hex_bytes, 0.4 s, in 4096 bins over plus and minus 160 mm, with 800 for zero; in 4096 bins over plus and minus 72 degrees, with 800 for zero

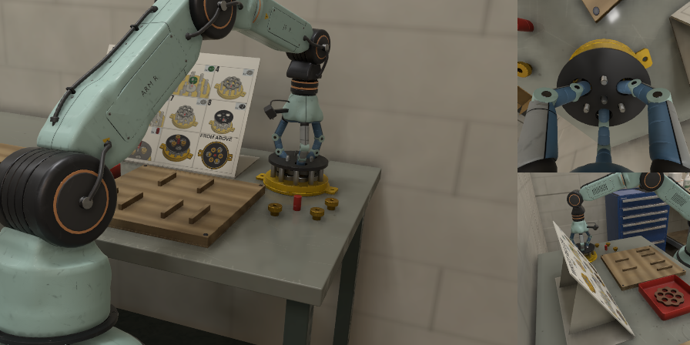R 109 345 1186, 0 100 0, -9 0 100, 45, tips 0 -31 145, 27 15 146, -26 16 145. Base. Camera 409, 2 31 95, 100 -6 0

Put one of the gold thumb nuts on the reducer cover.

8008007D48008008009F78007D080E82581680E7CF81880D800800800
